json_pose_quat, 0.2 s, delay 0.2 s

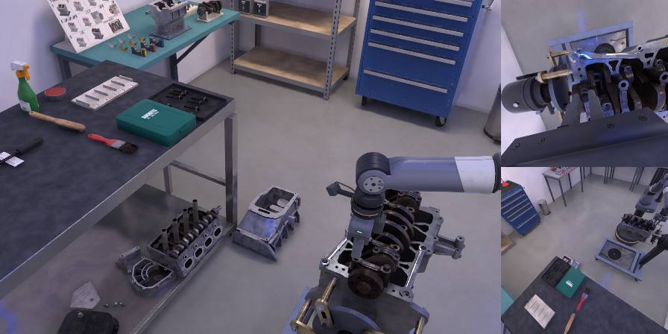R 632 189 1031, 0 0 -100, 10 -100 0, 17. Base. Camera 480 1025 1864, 37 -71 -60, -88 -48 2
{"arm": {"position": [0.632, 0.189, 1.031], "rotation": [0.002, 0.999, 0.050, -0.001], "gripper": 0.017}, "base": [0.000, 0.000, 0.000]}

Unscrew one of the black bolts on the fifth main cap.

{"arm": {"position": [0.633, 0.190, 1.031], "rotation": [0.001, 0.999, 0.033, 0.002], "gripper": 0.028}}
